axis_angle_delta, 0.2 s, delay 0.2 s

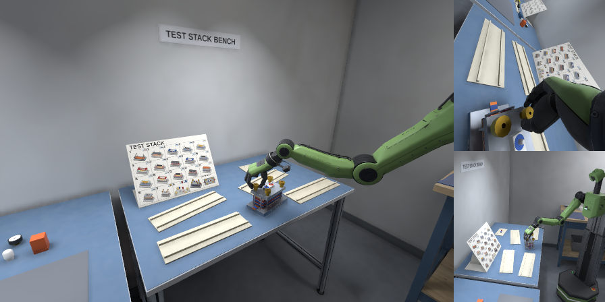R 692 -213 111, 8 -28 -96, 97 26 0, 23, tips 15 27 124, 24 64 125, 7 64 126, -10 40 66. Base. Camera 539 613 559, 32 -89 -32, -94 -34 1

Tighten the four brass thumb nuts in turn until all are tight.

position: 0.0 -0.1 0.0; rotation: 0.60 0.16 -0.79 1.7; gripper: 0.5; thumb: 0.3 2.9 -1.1; index: -0.2 -1.4 -0.4; middle: -0.1 -1.5 -0.7; ring: 0.0 0.0 -0.2
base: 0.0 0.0 0.0
